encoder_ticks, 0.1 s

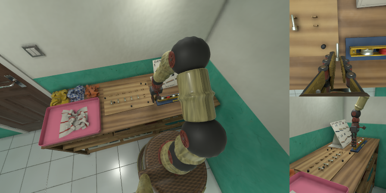R joints 4 9 42 103 1 26 -5, 490 -29 87, 1 1 -100, 0 -100 -1, 12. Torso joints 255. Base. Camera 43 174 931, 50 -13 -85, -25 -97 0
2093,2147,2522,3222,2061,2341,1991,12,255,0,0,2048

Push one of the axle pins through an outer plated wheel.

2135,2112,2536,3267,2052,2321,1957,7,255,0,0,2048
